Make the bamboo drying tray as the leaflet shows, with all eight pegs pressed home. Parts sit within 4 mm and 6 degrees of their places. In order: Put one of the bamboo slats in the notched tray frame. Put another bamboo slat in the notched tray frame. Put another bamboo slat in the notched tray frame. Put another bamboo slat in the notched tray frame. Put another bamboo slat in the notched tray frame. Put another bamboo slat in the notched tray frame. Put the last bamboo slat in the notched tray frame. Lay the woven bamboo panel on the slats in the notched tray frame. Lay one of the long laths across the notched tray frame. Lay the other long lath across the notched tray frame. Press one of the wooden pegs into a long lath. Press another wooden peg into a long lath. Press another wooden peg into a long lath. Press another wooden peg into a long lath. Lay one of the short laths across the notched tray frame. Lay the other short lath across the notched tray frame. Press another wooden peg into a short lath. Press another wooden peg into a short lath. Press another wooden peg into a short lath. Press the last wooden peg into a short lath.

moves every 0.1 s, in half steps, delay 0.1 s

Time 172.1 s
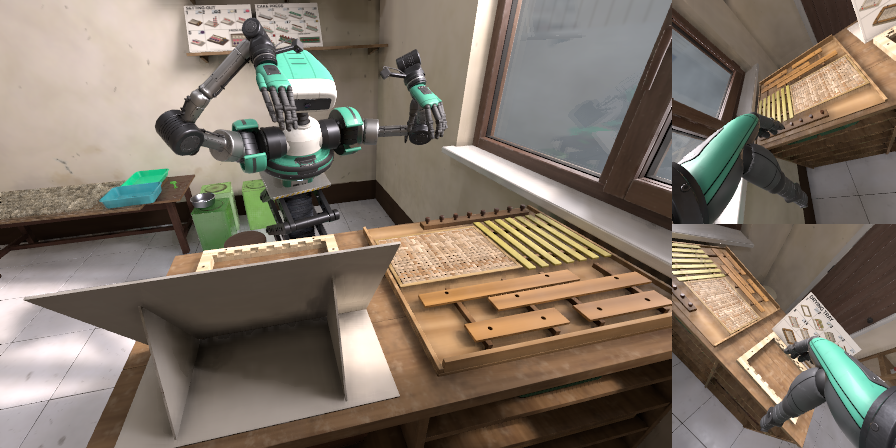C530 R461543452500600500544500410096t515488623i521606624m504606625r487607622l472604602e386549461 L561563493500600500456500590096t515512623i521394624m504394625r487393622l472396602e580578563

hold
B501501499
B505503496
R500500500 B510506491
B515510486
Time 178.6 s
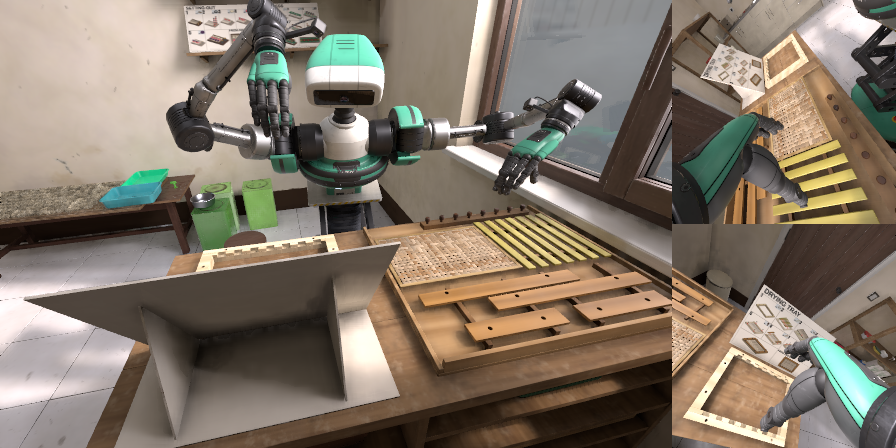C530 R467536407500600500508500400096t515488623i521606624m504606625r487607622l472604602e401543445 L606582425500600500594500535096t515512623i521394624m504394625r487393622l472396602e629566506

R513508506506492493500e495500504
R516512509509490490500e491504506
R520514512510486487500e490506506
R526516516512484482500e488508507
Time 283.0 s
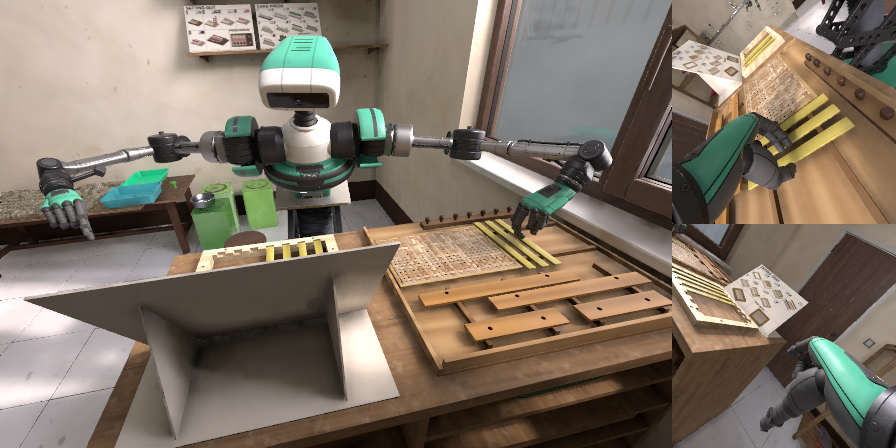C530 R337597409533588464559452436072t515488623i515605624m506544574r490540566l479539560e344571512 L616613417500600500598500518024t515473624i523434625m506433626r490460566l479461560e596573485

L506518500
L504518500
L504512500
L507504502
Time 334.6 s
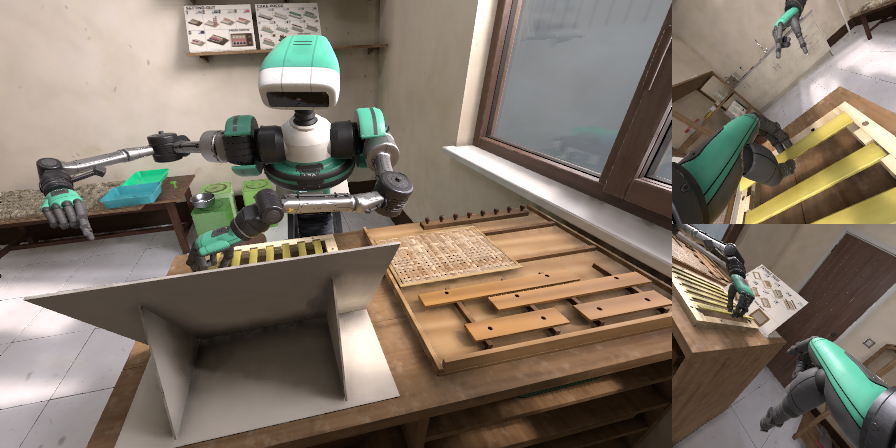C530 R337597409533588464559452436072t515488623i515605624m506544574r490540566l479539560e344571512 L417614389471595493594530516015t515468624i524438625m506438625r490457556l478458551e528588431

hold
hold
hold
hold
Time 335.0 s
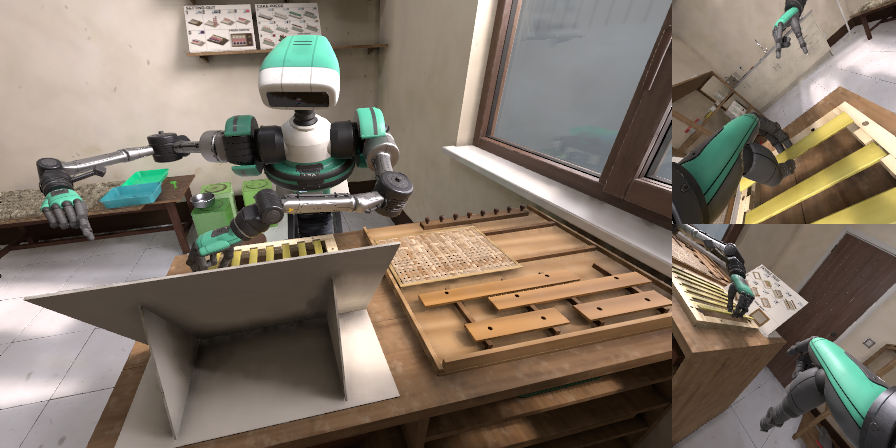C530 R337597409533588464559452436072t515488623i515605624m506544574r490540566l479539560e344571512 L417614389471595493594530516015t515468624i524438625m506438625r490457556l478458551e528588431

hold
hold
hold
L502504499
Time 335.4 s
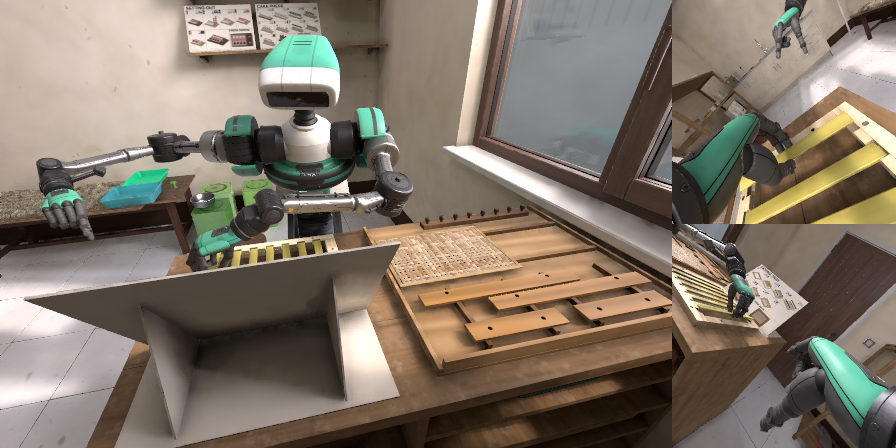C530 R337597409533588464559452436072t515488623i515605624m506544574r490540566l479539560e344571512 L417614389471595493594530516015t515468624i524438625m506438625r490457556l478458551e528588431

L501510497
L501512497
L501510502
L500506504
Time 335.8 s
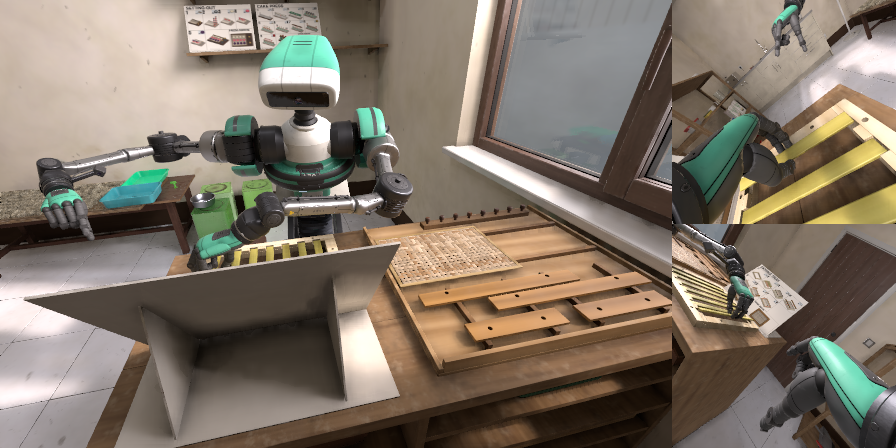C530 R337597409533588464559452436072t515488623i515605624m506544574r490540566l479539560e344571512 L417616388471595493594530516015t515468624i524438625m506438625r490457556l478458551e528589431

L500502506
L500502506503500501500
L501504504504500500500
L504502500
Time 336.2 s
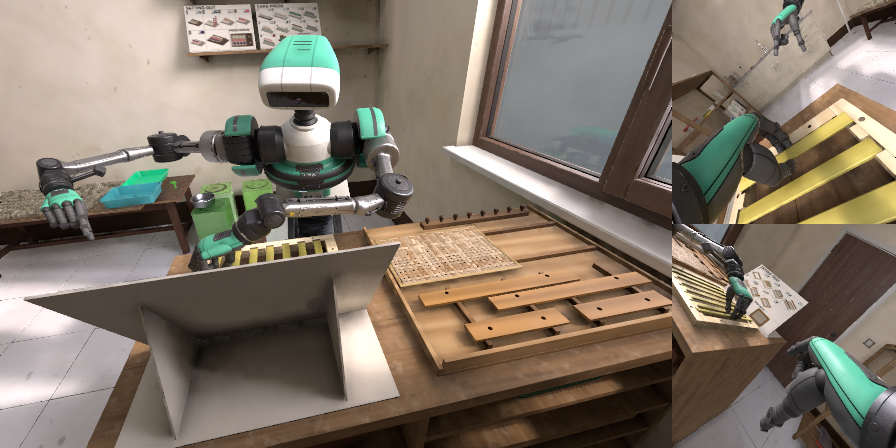C530 R337597409533588464559452436072t515488623i515605624m506544574r490540566l479539560e344571512 L417617389470595494594530516015t515468624i524438625m506438625r490457556l478458551e528590432

L509500501
L506502500
L502504499501500497500
L499506498
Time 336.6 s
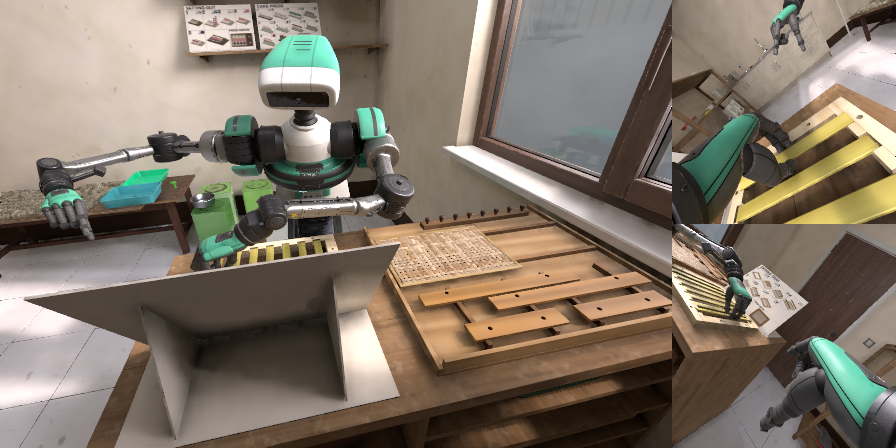C530 R337597409533588464559452436072t515488623i515605624m506544574r490540566l479539560e344571512 L418617389470595495594530516015t515468624i524438625m506437625r490457556l478458551e529591432

L499506498500500496500
hold
hold
hold
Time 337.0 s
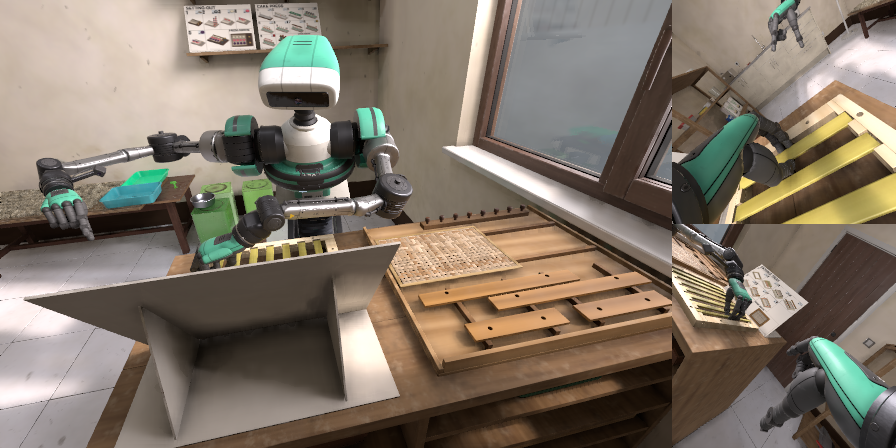C530 R337597409533588464559452436072t515488623i515605624m506544574r490540566l479539560e344571512 L418618389473596495595528517015t515468624i524438625m506437625r490457556l478458551e528590432

hold
hold
hold
hold
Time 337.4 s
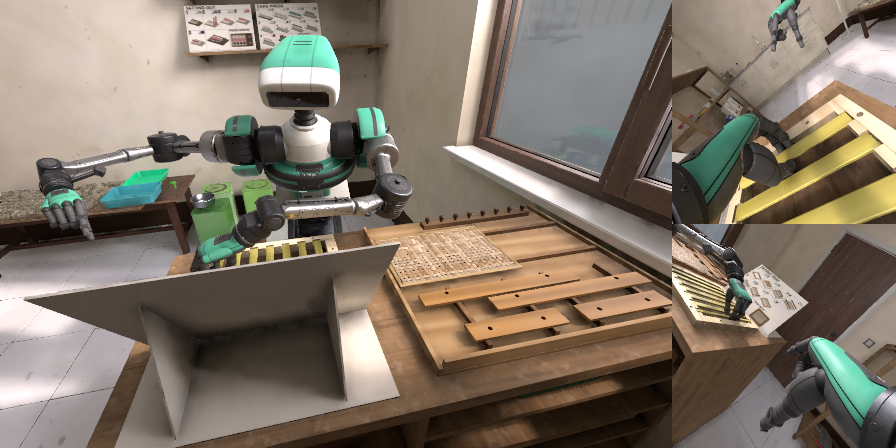C530 R337597409533588464559452436072t515488623i515605624m506544574r490540566l479539560e344571512 L418618389473596495595528517015t515468624i524438625m506437625r490457556l478458551e528590432

hold
hold
hold
hold
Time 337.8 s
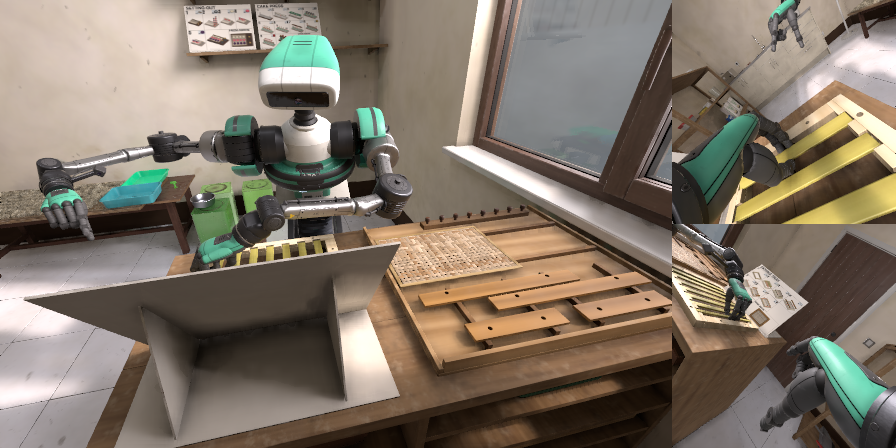C530 R337597409533588464559452436072t515488623i515605624m506544574r490540566l479539560e344571512 L418618389473596495595528517015t515468624i524438625m506437625r490457556l478458551e528590432

hold
hold
hold
hold
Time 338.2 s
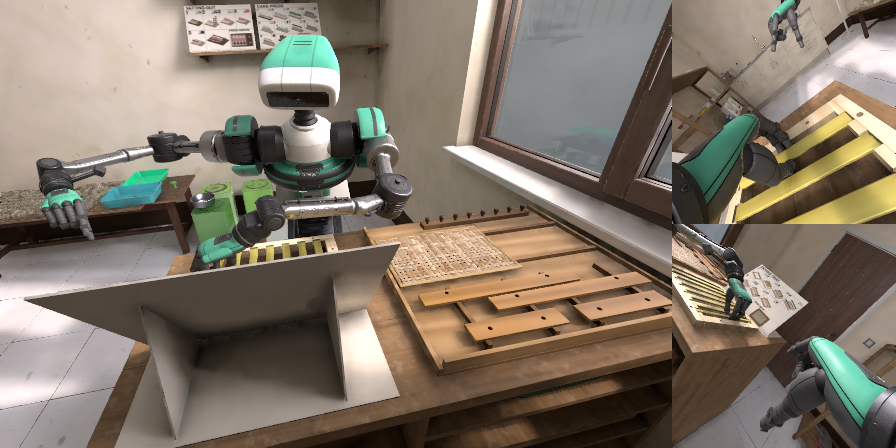C530 R337597409533588464559452436072t515488623i515605624m506544574r490540566l479539560e344571512 L418618389473596495595528517015t515468624i524438625m506437625r490457556l478458551e528590432

hold
hold
hold
Lt502485495i498509497m499506498
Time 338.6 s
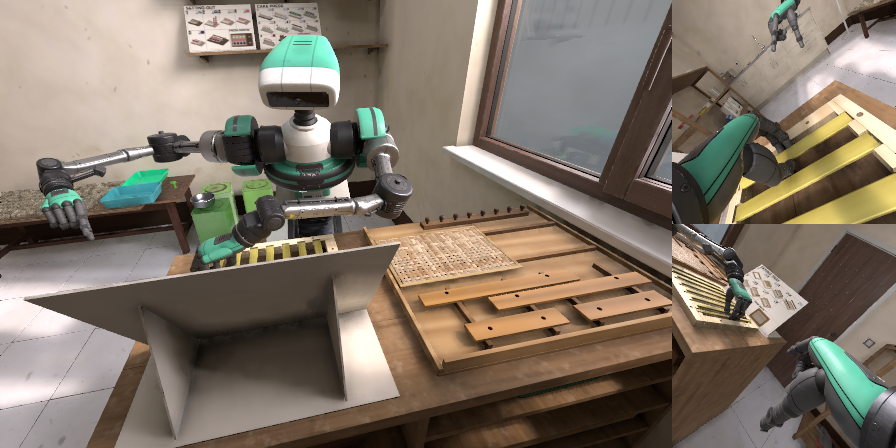C530 R337597409533588464559452436072t515488623i515605624m506544574r490540566l479539560e344571512 L418618389473596495595528517015t515468624i524438625m506437625r490457556l478458551e528590432

hold
hold
hold
hold
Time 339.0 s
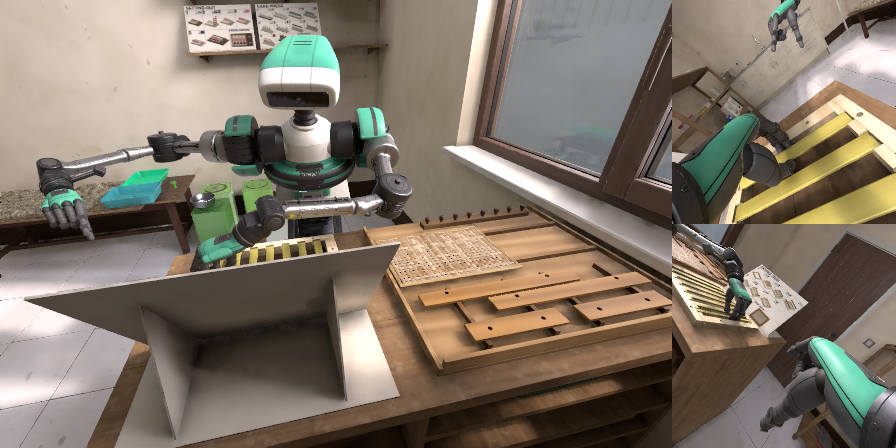C530 R337597409533588464559452436072t515488623i515605624m506544574r490540566l479539560e344571512 L418618389473596495595528517015t515468624i523438625m506437625r490457556l478458551e528590432

hold
hold
hold
hold
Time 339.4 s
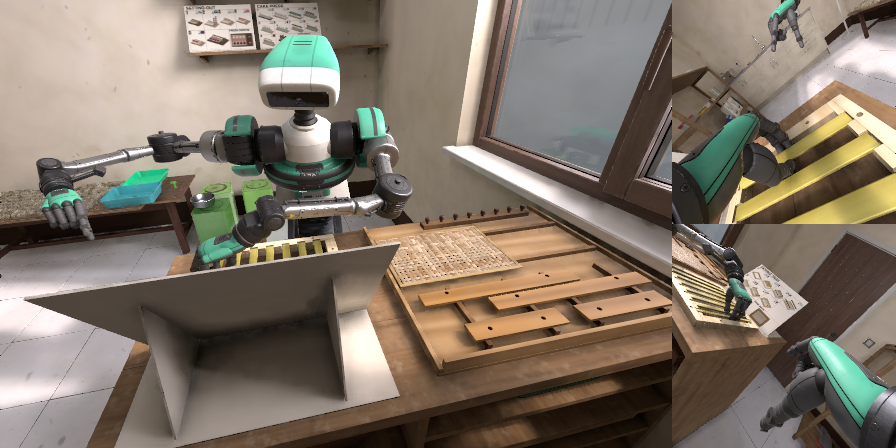C530 R337597409533588464559452436072t515488623i515605624m506544574r490540566l479539560e344571512 L418618389473596495595528517015t515468624i523438625m506437625r490457556l478458551e528590432

hold
Ri500498501 Li499510497
Rt500506502i500489502 Lt501493498i500505499m500503499
Rt500511502i500490502 Lt500501500i500499500m500499500
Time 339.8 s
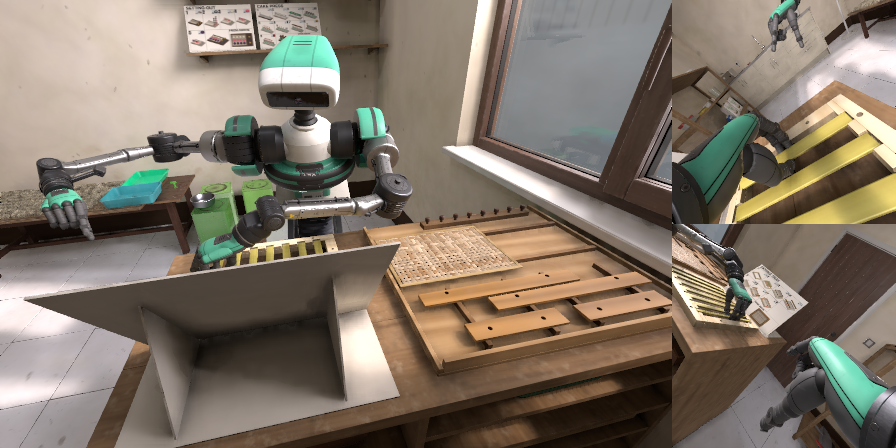C530 R337597409533588464559452436071t515488623i515604624m506544574r490540566l479539560e344571512 L418618389473596495595528517015t515468624i523438625m506437625r490457556l478458551e528590432

Rt500511501
Rt500504500i500496500 Lt500501500i499498500m500498500
Rt500502499 Lt500502500i500498500m500498500
Rt499500500i500501500 Lm500498500
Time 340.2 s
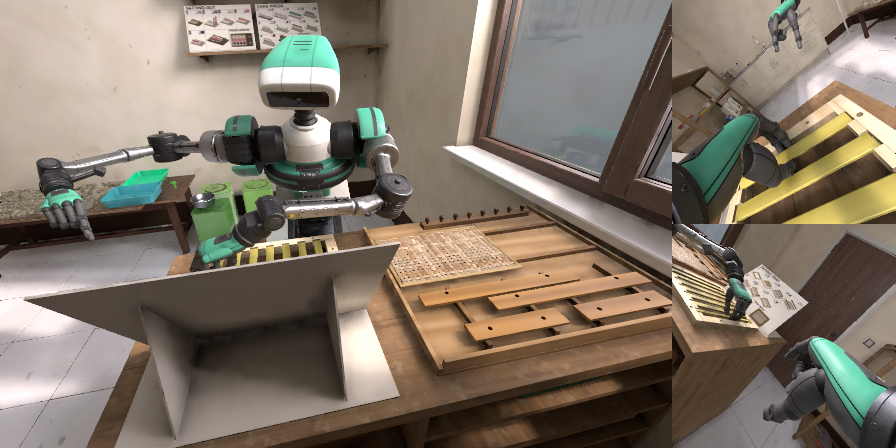C530 R337597409533588464559452436055t515499625i515593626m506544574r490540566l479539560e344571512 L418618389473596495595528517019t515470624i523435625m506436625r490457556l478458551e528590432

Rt500513501i500490501m500500498r500500498l500500499 Lm500498500
Rt500503500i500499500m500500499r500500499l500499500 Lm500498500
Rt500509500i500492500m500500499l500500499
Rt501520499i501481499m500500497r500501498l500501498 Lm500498501
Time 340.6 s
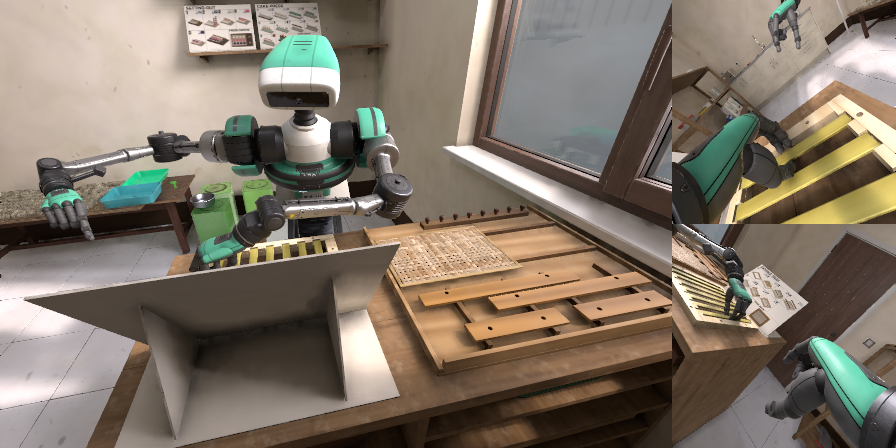C530 R337597409533588464559452436046t515505625i515589626m506544573r490540565l479539559e344571512 L418618389473596495595528517021t515471624i523435625m506435625r490457556l478458551e528590432

Rt500496499i500503499m500500501r500500501l500500501 L500498500m500498501
Ri500510499 L500496500m500497501
Rl500500501 L500484500i500501500
L501466502
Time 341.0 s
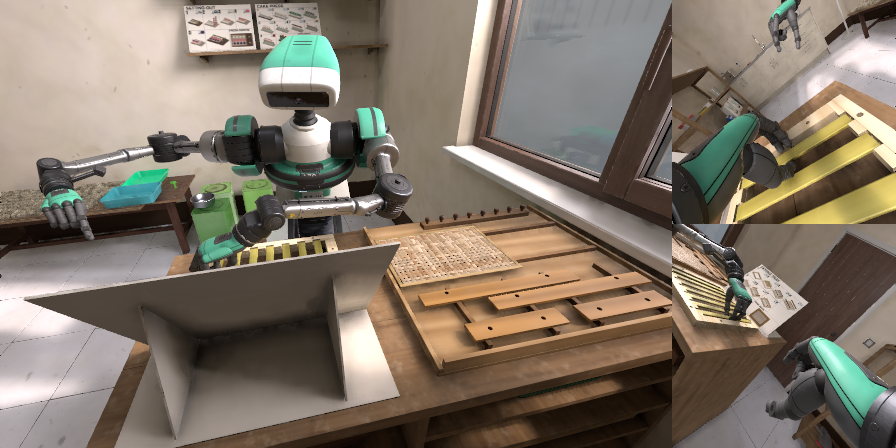C530 R337597409533588464559452436047t515505624i515589626m506544574r490540566l478539560e344571512 L418618389473596495595528517022t515471624i523434625m506434625r490457556l478458551e528590432

R514498499 L519452503502496499500t500501500m500501500r500501502l500501501
R535498497504502499500l501500500 L549444504503488497500i500499500m500501500r500502506l501502505
R562500495508506499500 L581456503503480492500t500502500r500502504l500502504e574468501
R587500492511508500500 L602476503505474490500r500503504l501502504e590474510
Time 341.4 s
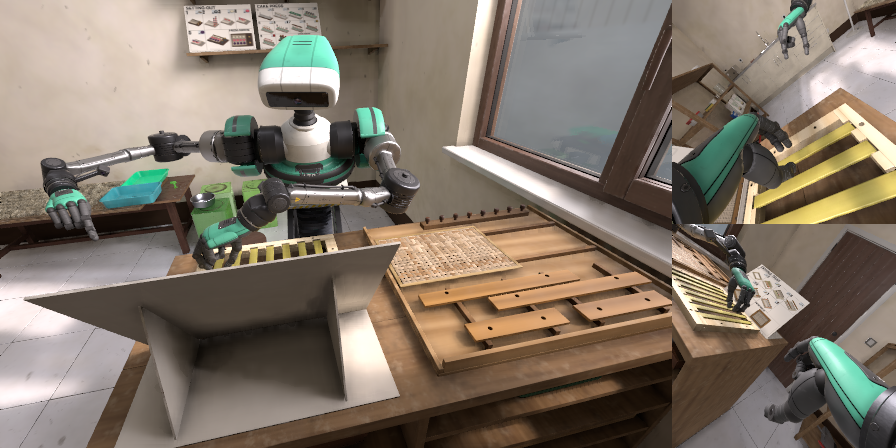C530 R342597408533588466558453434051t515502624i515591625m506544574r490540566l479539559e344571513 L425608389475597495594526522023t515472624i523435625m506433625r490458560l478460554e532586431

R603500490510508498500 L612492501506472489500i500499500r500502504l501502503e592484520
R610500489510508498500 L612496501507472491500l501501503e587488526
R612500490512510497500 L612496501507472491500e583486530
R615500492512510497500 L613498503508472488500r500500502l500500501e578486536
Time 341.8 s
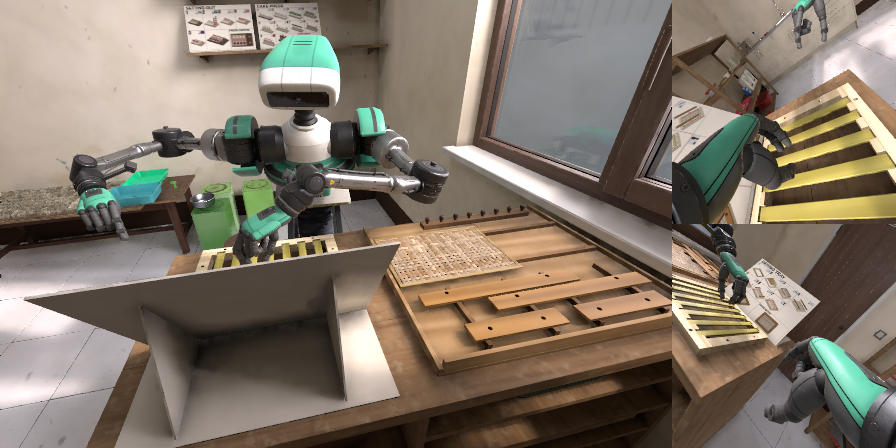C530 R363598406531590471554458427051t515502624i515591625m506544574r490540566l479539559e345568518 L448606390482598494589519542025t515473624i523434625m506433625r490461564l479462558e551582435

R614498490512510497500 L613496503508472488500l500500501e574484540
R612498490512508497500 L612496501506472489500r500499501e570484541
R612500490512508497500 L612496501506472489500r500499501l500499501e567486545
R612500489512510497500 L612496501506472489500e562484549
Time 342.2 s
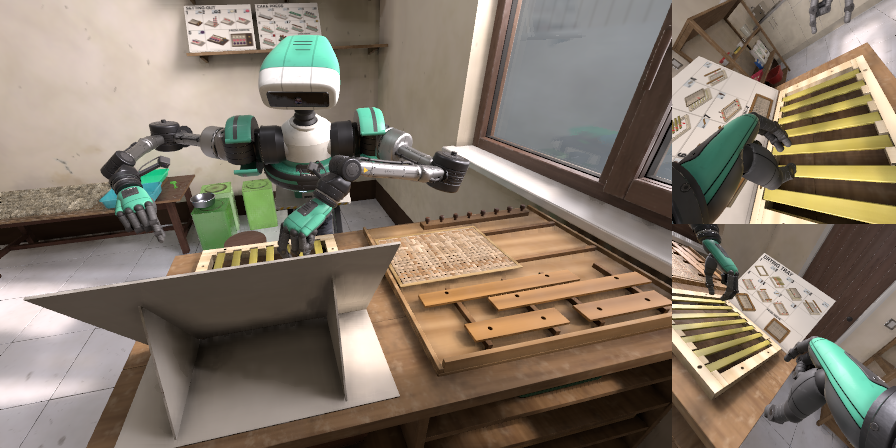C530 R387598405531593478548465420051t515502624i515591625m506544574r490540566l479539559e345563517 L472605390491599496579510560025t515473624i523434625m506433625r490460565l479462559e567579443

R612498489512510497500 L615494502506472489500
R612500490512510497500 L614496507507472491500
R615502492512510497500 L613498509507472495500
R616504489512510497500 L615500513507472502500
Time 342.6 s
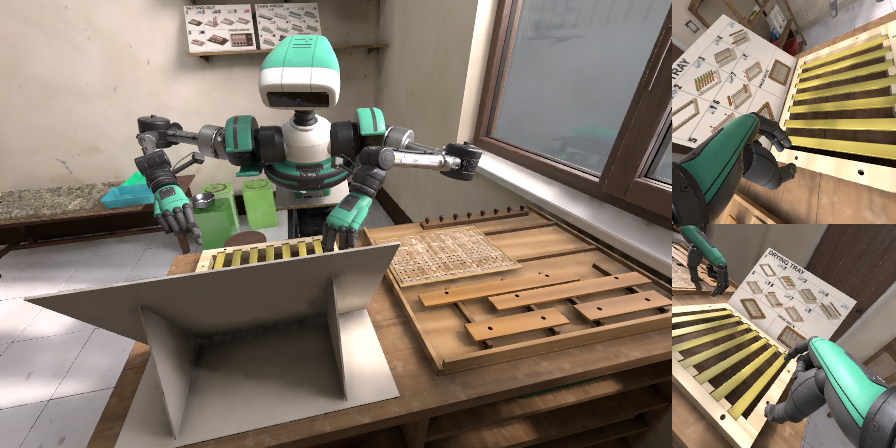C530 R411598402530594484542472414051t515502624i515591625m506544574r490540566l479539559e343557505 L496604391497600499565503576025t515473624i523434625m506433625r490460566l479461559e580576455

R613502488512510497500 L614502518507472506500
R612500489512510497500 L614502522504472509500
R612498489510512498500e526586357 L613502527504472509500
R613498488510512498500 L614504528504474509500
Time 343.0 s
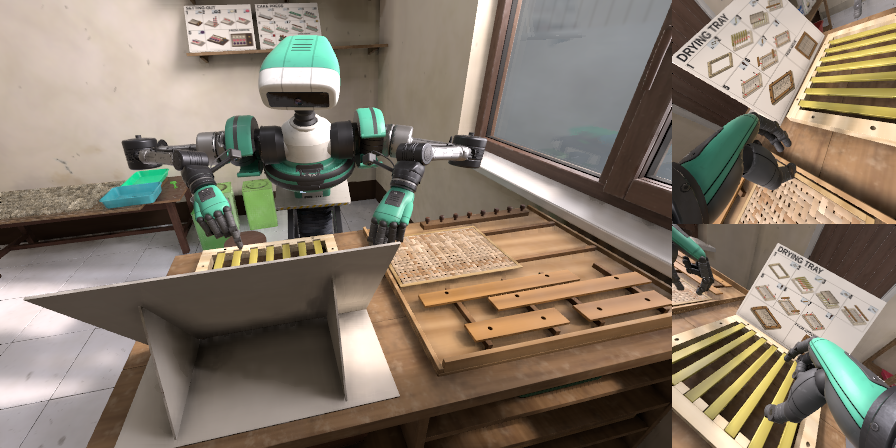C530 R435599400531595491536480409051t515502624i515591625m506544574r490540566l479539559e342567481 L520605396492600501548503588025t515473624i523434625m506433625r490460566l479461559e592575474

R615498487510510498500 L615504526504474511500
R616502489512510497500 L615504526504472511500
R614502490512510497500 L615502524504472511500
R613502492512510497500 L613502525504472511500
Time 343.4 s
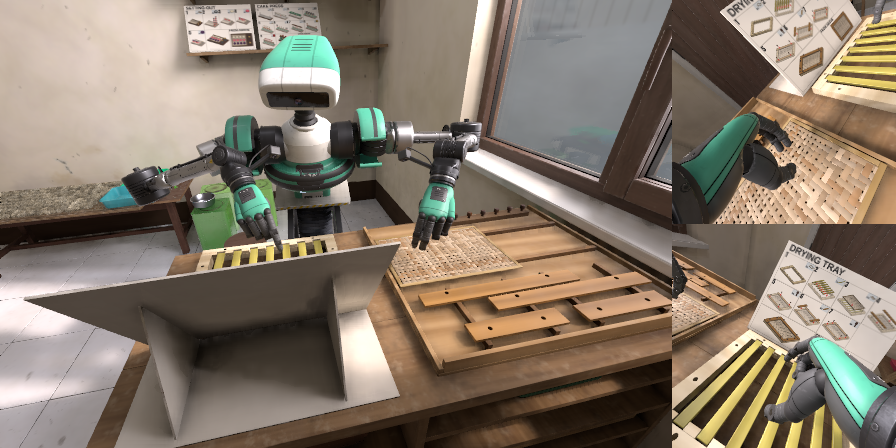C530 R459599398532595497528487405051t515502624i515591625m506544574r490540566l479539559e356583451 L544606401484599501529504596025t515473624i523434625m506433625r490460566l479461559e598569496

R613500492513508499500e611512410 L613502525503472512500
R614500490511508500500e612500424 L613502525502472510500e491482566
R612506490510508498500e612500439 L613500527504472509500
R612514495509508496500e608504453 L614500528504472511500
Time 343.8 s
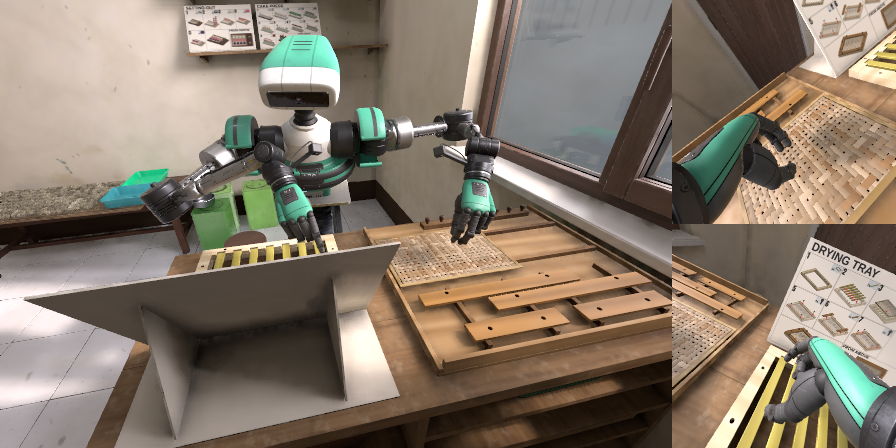C530 R483599396532595503522496403051t515502624i515591625m506544574r490540566l479539559e379586431 L567606406476597498509504600025t515473624i523434625m506433625r490460566l479461559e597564513

R606526502506506498500e601506467 L612504527504474511500
R600536508504504499500e591510480 L606502523502474510500
R586542511e573512489 L592506522503478507500
R569540512 L576512518502482506500
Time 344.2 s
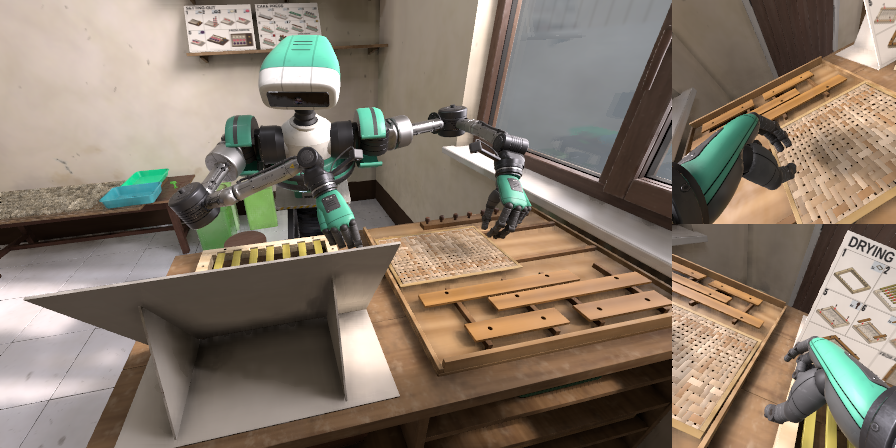C530 R505605397533594507518501402051t515502624i515591625m506544574r490540566l479539559e401587424 L590607412469595495489502599025t515473624i523434625m506433625r490460566l479461559e595562521

R549532509 L547520512501488504500
R533524507 L522524506501494502500
R519512503 L505520502
R508504503
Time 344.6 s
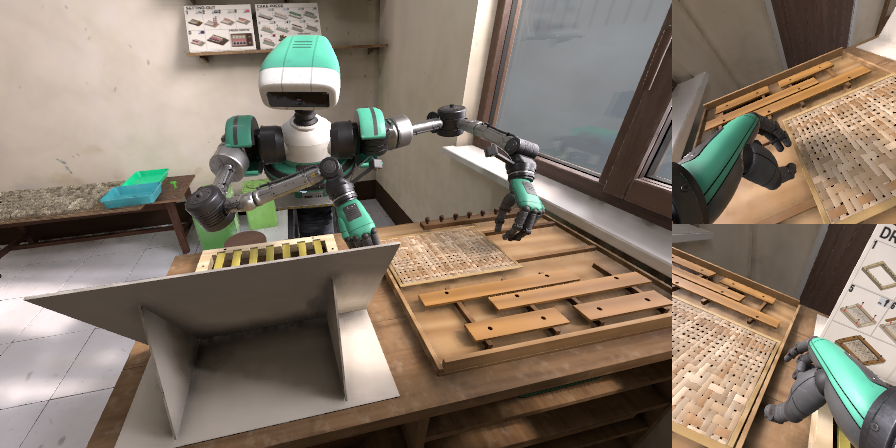C530 R515612398534594506518500402051t515502624i515591625m506544574r490540566l479539559e411590423 L599611414466594494482500598025t515473624i523434625m506433625r490460566l479461559e595562523

hold
hold
hold
R499500498
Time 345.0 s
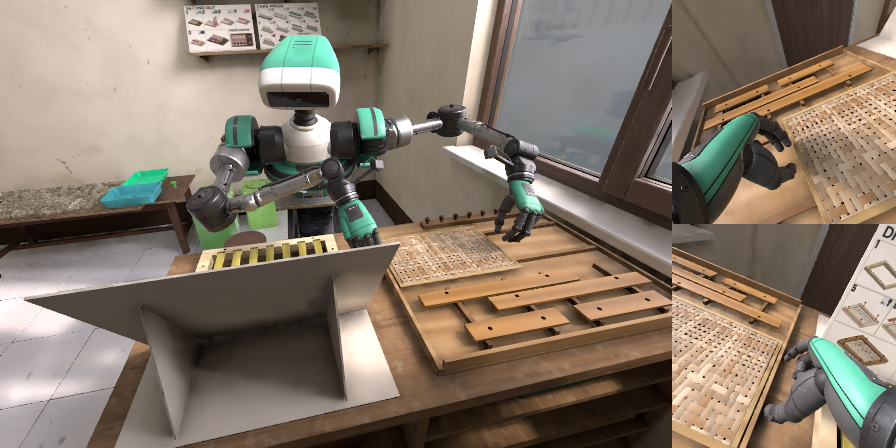C530 R515612399534594506518500402051t515502624i515591625m506544574r490540566l479539559e412590423 L599612414466594494482500598025t515473624i523434625m506433625r490460566l479461559e595562523

hold
Lt500505501i500493502m500505497
Lt500517503i498480503m499517484
Lt500530501i497469500m500523466
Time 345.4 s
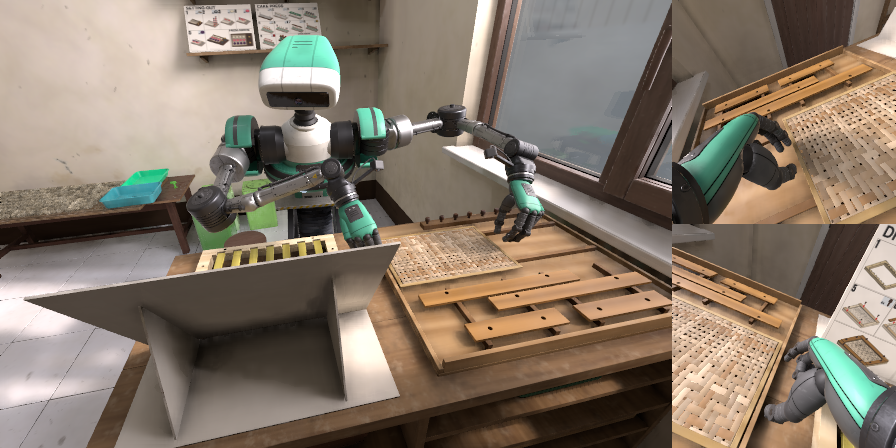C530 R515612399534594506518500402051t515502624i515591625m506544574r490540566l479539559e412590423 L599612414466594494482500598028t515476625i523429627m506437623r490460566l479461559e595562523

Lt500532498i493470497m501515461
Lt501523496i494481496m501504471
Li495492497m500501486
Li498498499m500502493
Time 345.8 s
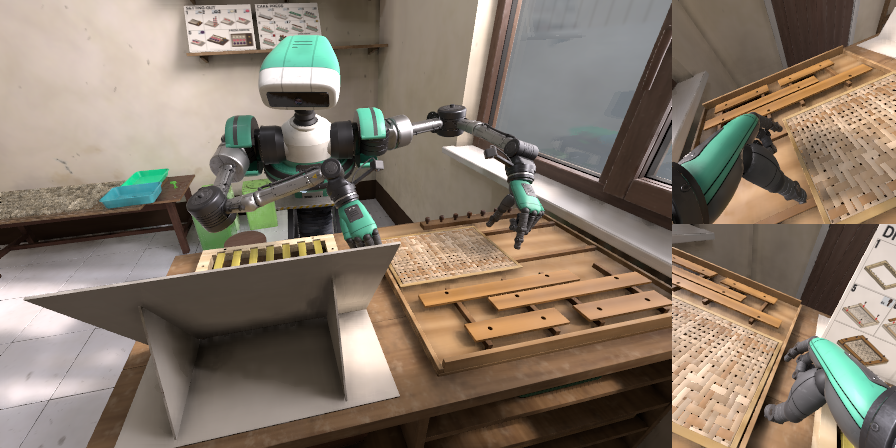C530 R515612399534594506518500402051t515502624i515591625m506544574r490540566l479539559e412590423 L599612414466594494482500598070t515510624i516395624m506455580r490460566l479461559e595562523

Lt500501500m500501495
hold
hold
hold
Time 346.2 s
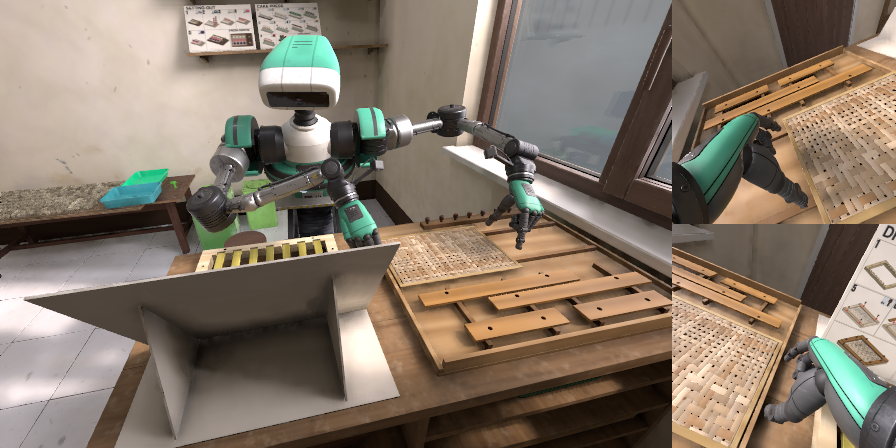C530 R515612399534594506518500402051t515502624i515591625m506544574r490540566l479539559e412590423 L599612414466594494482500598072t515512623i515394624m506457574r490460566l479461559e595562523

hold
hold
hold
hold
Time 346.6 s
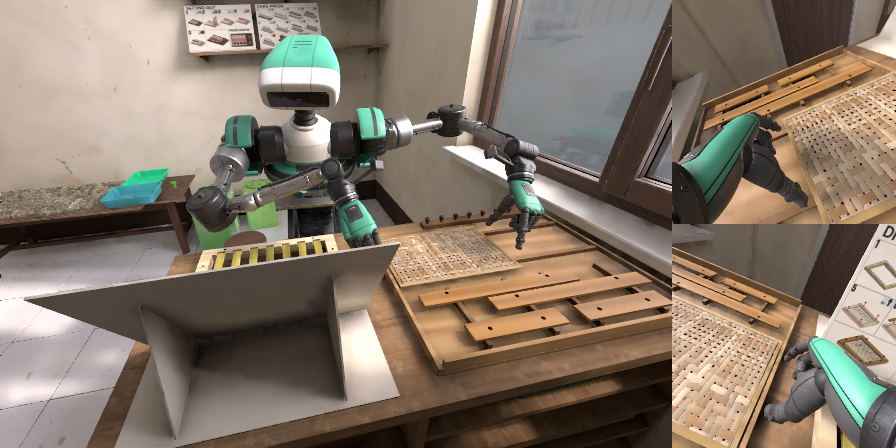C530 R515612399534594506518500402051t515502624i515591625m506544574r490540566l479539559e412590423 L599612414466594494482500598072t515512623i515394624m506457574r490460566l479461559e595562523

hold
hold
hold
hold
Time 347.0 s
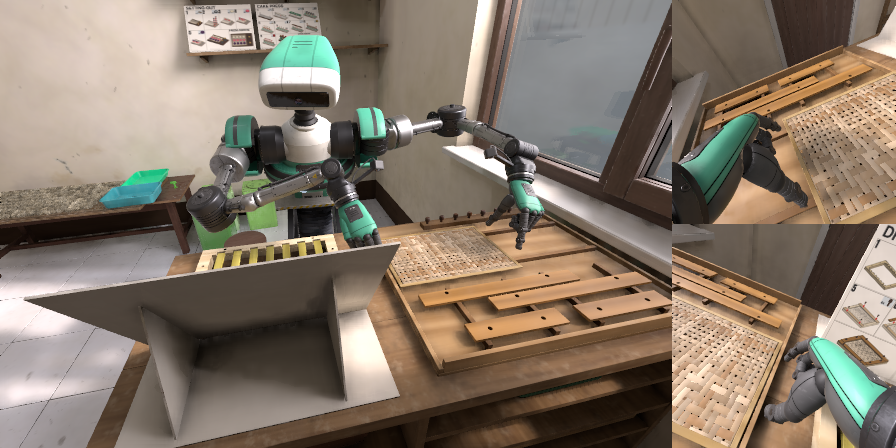C530 R515612399534594506518500402051t515502624i515591625m506544574r490540566l479539559e412590423 L599612414466594494482500598072t515512623i515394624m506457574r490460566l479461559e595562523

hold
hold
hold
hold
